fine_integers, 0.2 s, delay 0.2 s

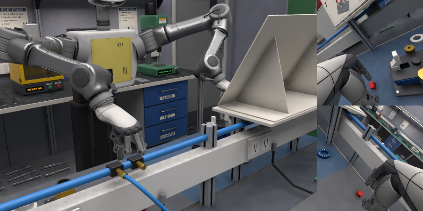R 793 -354 141, 0 0 -100, 95 32 0, 32, tips 15 26 134, 26 75 136, 7 75 136, -11 43 71. L 628 267 89, 0 2 -100, -92 -39 -1, 24, tips 14 -23 134, 16 -79 136, 7 -47 80, -11 -43 71. Camera 1452 -762 501, -76 59 -27, 62 79 -2
79280,-35393,14135,-18249,-25547,-11,3231,1457,2635,13429,2591,7473,13551,703,7499,13551,-1052,4332,7096,62833,26747,8909,-26088,17254,145,2434,1395,-2263,13436,1609,-7918,13567,707,-4715,8036,-1095,-4339,7120

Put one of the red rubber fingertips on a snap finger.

79316,-35371,14157,-18245,-25547,-25,3275,1483,2641,13431,2593,7477,13549,704,7494,13554,-1052,4332,7105,65761,30827,6306,-23413,20909,-47,2404,1386,-2229,13438,1600,-7882,13562,703,-4726,8059,-1095,-4308,7086
